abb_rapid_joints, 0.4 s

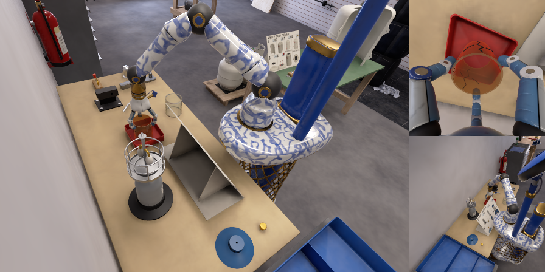R joints 42 51 17 92 -20 40 -105, 504 -256 104, 1 -1 -100, 0 100 -1, 86, tips 0 -51 147, 46 24 146, -45 24 147. Torso joints 593. Base. Camera 616 558 839, -35 -61 -71, -91 40 10
MoveAbsJ [41.6,50.7,16.6,91.8,-20.4,40.1,-105.3], vmax, fine, tool0;
g_MoveTo 86.4;
Set_thumb [0.0,-50.9,146.7];
Set_index [45.6,24.2,146.5];
Set_middle [-44.9,24.3,146.7];
Set_torso [592.6];
Set_base [0.0,0.0,0.0];

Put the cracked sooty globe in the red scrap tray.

MoveAbsJ [41.9,51.7,16.8,91.2,-20.3,39.9,-105.7], vmax, fine, tool0;
g_MoveTo 71.5;
Set_thumb [0.0,-38.7,145.0];
Set_index [31.4,13.6,144.5];
Set_middle [-32.2,15.0,144.8];
Set_base [0.2,0.3,0.0];
